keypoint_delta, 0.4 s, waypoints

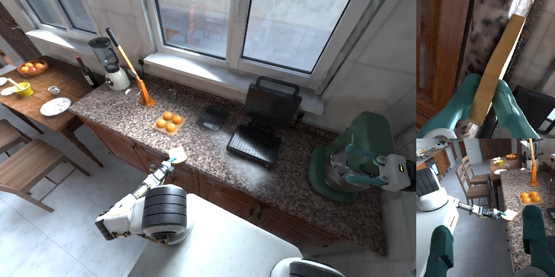R 352 366 202, -91 12 39, 38 -10 92, 72. L -207 898 514, 42 34 84, 15 -94 30, 8. Camera 904, 0 80 60, 100 0 0

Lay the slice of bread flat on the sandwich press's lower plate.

R500500501 L536344575497536490491540478
